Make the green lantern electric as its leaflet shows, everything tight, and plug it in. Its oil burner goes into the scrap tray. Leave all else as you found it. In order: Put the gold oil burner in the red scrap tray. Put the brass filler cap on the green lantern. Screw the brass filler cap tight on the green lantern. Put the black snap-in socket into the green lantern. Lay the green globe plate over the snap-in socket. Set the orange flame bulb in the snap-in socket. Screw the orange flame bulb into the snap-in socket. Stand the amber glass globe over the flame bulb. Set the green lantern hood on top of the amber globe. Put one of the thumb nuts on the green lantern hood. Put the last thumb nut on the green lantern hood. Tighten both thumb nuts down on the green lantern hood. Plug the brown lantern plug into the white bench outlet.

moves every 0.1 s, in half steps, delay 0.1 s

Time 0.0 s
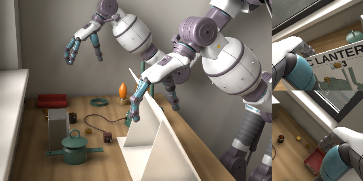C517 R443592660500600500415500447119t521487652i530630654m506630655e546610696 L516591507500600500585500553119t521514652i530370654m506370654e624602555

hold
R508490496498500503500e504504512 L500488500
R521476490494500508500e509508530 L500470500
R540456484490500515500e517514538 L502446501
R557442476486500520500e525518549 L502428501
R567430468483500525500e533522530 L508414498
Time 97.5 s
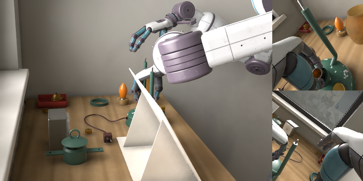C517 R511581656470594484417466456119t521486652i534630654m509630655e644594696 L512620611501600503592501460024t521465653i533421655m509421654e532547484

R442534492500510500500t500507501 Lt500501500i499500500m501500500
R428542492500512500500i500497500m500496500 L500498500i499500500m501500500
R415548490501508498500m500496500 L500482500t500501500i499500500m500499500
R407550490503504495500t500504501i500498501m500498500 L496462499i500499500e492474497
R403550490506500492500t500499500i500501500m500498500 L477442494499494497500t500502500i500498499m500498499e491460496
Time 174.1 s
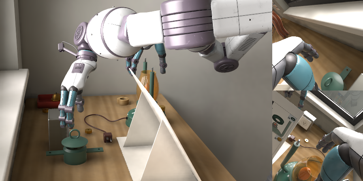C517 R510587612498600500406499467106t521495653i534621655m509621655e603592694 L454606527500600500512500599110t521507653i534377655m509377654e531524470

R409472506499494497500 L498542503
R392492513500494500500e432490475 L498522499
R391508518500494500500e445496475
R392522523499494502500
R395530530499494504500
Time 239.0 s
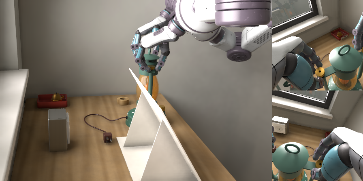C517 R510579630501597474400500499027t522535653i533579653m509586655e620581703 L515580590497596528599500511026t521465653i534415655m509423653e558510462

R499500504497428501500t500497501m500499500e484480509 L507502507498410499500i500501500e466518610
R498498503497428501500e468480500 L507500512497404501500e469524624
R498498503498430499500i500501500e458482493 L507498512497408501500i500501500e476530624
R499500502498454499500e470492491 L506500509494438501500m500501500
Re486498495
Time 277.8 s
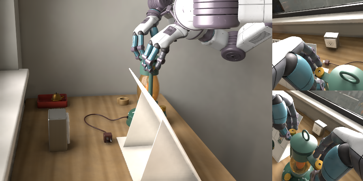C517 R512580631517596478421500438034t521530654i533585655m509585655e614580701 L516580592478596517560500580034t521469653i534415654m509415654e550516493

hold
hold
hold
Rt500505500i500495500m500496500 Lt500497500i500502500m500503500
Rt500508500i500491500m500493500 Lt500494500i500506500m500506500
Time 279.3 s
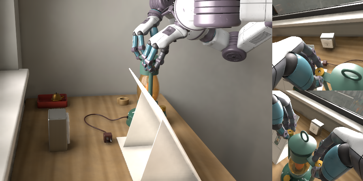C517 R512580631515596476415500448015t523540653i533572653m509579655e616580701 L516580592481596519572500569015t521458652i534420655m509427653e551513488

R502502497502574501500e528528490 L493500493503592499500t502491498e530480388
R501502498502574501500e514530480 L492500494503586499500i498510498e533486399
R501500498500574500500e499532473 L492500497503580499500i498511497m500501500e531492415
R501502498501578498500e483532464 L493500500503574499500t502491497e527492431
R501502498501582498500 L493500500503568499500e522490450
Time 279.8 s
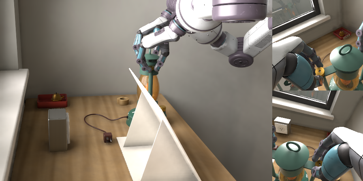C517 R511580631497596472400500509015t522540653i533571653m509580655e622587698 L515580591500597526600500500013t521457652i535419655m509430652e557507463

R501500496503588499500 L492500502503562499500e516486465
R501500496503576499500 L494500501503550499500e510488478
R499502497503544499500t501511497 Lm500497502
hold
R501504503 L502500501501500498500
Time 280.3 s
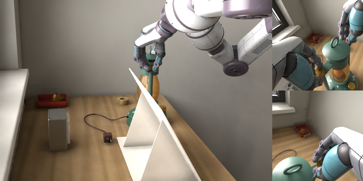C517 R511579630481596478424500565013t518541652i533569652m509581656e613595687 L514580591511596524590501456012t521457652i535419655m509431651e561504456

R501504503501502498500
hold
Rt504511497i500499500m499490496 Lt502494499i498510498
Rt504506498i500503501m499493497 Lt501498499i499504499m500499500
R499504502501498498500t503497500i501510502m499499498 Lt500501500i500500499
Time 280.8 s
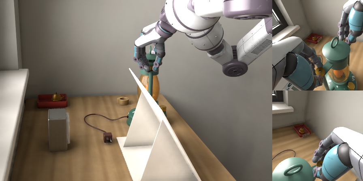C517 R511579630481596479425500566013t518542652i532569652m510581656e612594686 L514580591512596525590500456012t521457652i535418656m508431651e561504456

R499504502501468498500t503490501i501515502m499504498 L503502499500482500500i500499500
R501504503501432498500t503489501i501512501 L506500499500458500500t500501500m500499500
R502504504500414500500t502490501m500504500 L509500501500442500500t500501500i499500500m500498500e489516524
R501498506499416502500t500496500 L511500502500434500500t500503500i500498499m500497500e482510541
R498498503498420503500t500499500 L508500503500428500500t500507501i499496499m500490502e478508557
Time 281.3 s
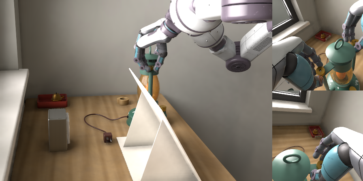C517 R511580630492596475406501534033t522531653i534584654m509585654e619590695 L515580591506596527597500477015t521458652i535415656m508430651e560507458

R497500501497424501500t500501500 L506502502498422499500t500508501i499496499m500489503e471512575
R496498502497426501500 L505498503497414501500t500507501i499499500m500490503e467512594
R498500503497426501500e481476514 L507502507497410501500i499502500e466518610
R497498505497426501500e469478503 L508500513497404501500t500503500i500503500m501497501e469524624
R498500503497428501500e459482496 L508500513497406501500e475532626
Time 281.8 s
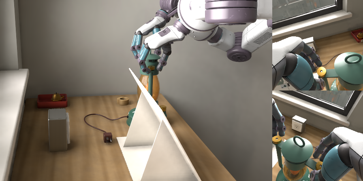C517 R512580631508596475405500469034t522531653i534585654m509585654e620580703 L516580591488596526589499545032t521467653i534413655m508417654e553510476

R497498501497452501500 L506500509496434499500e485524589
R498500499498478499500 L503502502496470499500i500501500m500499500
hold
L502500497
hold
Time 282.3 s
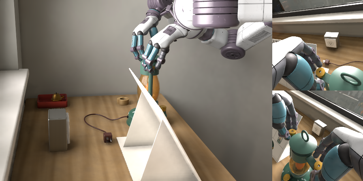C517 R512580631517596478421500438033t522531653i534585654m509585654e614578702 L517580592478596517560500580034t521469653i534415655m509415655e550515493

L499500502
Ri500501500
Ri500501500 L498500499
L498498499
hold
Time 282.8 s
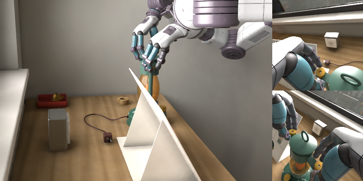C517 R512580631517596478421500438033t522531653i533584654m509585654e614578702 L516580592478596516560500580034t521469653i534415655m509415655e550515493

L500500500
Ri501502501
hold
Rt500502500i500498500m500497500 Lt500498500i500504500m500503500
Rt500506500i500494500m500494500 Lt500494500i500507500m500507500
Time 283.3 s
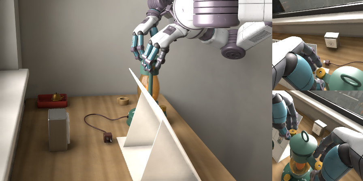C517 R512580631517596478421500438034t522531653i534585655m509585654e614578702 L516580592478596516560500580034t521469653i534415655m509415655e550515493

Rt499509500i500491500m500491500 Lt500491500i500510500m500510500
Rt499510500i500494500m500495500 Lt500491501i500506500m500505500
Rt500498500i500494500m500495500 Lt500497501i500500499m500505500
Rt500502499i500498499m500499499 Lt501500499i499504498m500501499
Rt501508498i500497499m500497499 Lt501496497i499507498m500503498
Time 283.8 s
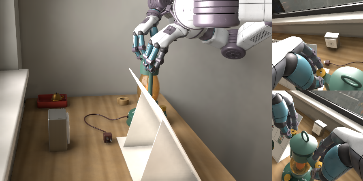C517 R512580631517596478421500438021t521536654i534577655m509578655e614578702 L516580592478596516560500580019t521461654i534421655m509424655e550515493

Rt501511497m500496498 Lt501491497i498510498m499504498
R500500500500514500500t500511497 L498500499500518500500t501489497
R501500498500540500500t500512497i500499499m500496498 L496500495500554500500m500503499e511476435
R502500497500562500500i499497499m499495498 L494500491500584500500i499510498e519466397
R502500497500572500500t500511497m499494498 L492500490502594501500t503491498i499511497e527470383
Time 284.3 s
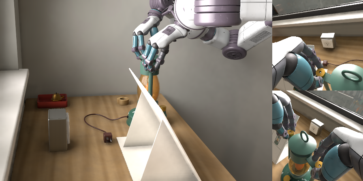C517 R512580631515596476415500448018t522537653i533573654m509577654e616578703 L516580592481596519572500570014t520459652i534422655m508429652e551513488

R501502496500574500500t501511497i499497499m499493497 L491502492503592499500m500501500e530482388
R499502497502574501500m500492497e512532482 L492500494503586499500e533488399
R499502497502574501500i500499500 L492500497503580499500e531492415
R501502496500578500500 L494500498503574499500e527492431
R501500496500582500500 L494500498504568498500e522488450
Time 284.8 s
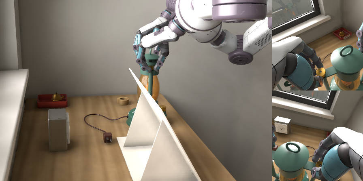C517 R511580631498596472400500509014t522539652i532570653m509578654e622585700 L514580591499597526600501500013t521459652i535421656m509431652e557507463

R502502494501588498500 L496502499502562497500e516486465
R499500494503576499500 L496502499503550499500e510488478
R499500494503544499500
Rt502510498i500499500m499491497 L500502500503508499500t503492498i498513496
hold
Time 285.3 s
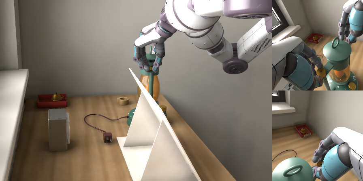C517 R510580630481596478424500565012t521542652i532570653m510579655e612592689 L514580590511596524590501456011t521458652i535421655m509433651e561504456

hold
hold
R502502501501502498500t501507498 Lt501495499i498507499m500499501
R502502501501496498500t500500499i501506501m499497498 L503502499501498498500t500499500i500501500m500499500
R501504503500464500500t500492501i501513502m499503499 L504502501499478497500t500501500i500499500
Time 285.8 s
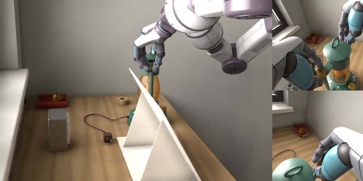C517 R510580630481596479425500566011t522543652i532569653m510579656e611592688 L514580590511596525589501455012t521459652i535421656m509432651e561504456

R502502504500430500500t499488501i501515501m500506499 L506502502498456499500
R504502508500414500500t499487502m500507500 L508500506500440500500t500502500i500500499m500499500e487516530
R503502509497416501500t498489502m500504500 L508500506500434500500i500500499m500498500e481512543
R501498506497420501500t499497500m500501500e531464540 L507500505499426502500t501505500i500496500m500495501e476510561
R501500503497424501500t500501500e512470528 L507502505497420501500t501510500i499494499m500487502e470512579
